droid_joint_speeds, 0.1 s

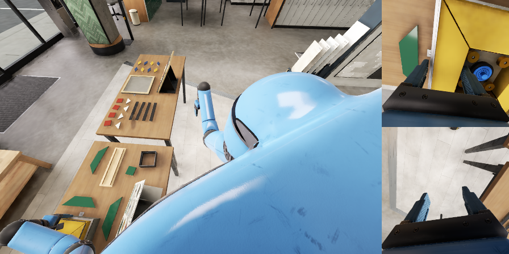R joints 35 24 83 0 -107 -19, 487 -501 211, -1 0 -100, 28 96 0, 74. L joints 37 22 64 0 -87 7, 470 505 92, 0 0 -100, -69 72 0, 74. Torso joints 845. Base. Camera 84 -46 941, 41 -36 -84, -66 -75 0

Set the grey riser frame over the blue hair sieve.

[0.00, 0.01, -0.02, 0.00, 0.01, 0.00, 0.21, -0.01, -0.06, 0.46, 0.00, -0.41, 0.01, 0.21, 0.000, 0.000, 0.000, 0.00]
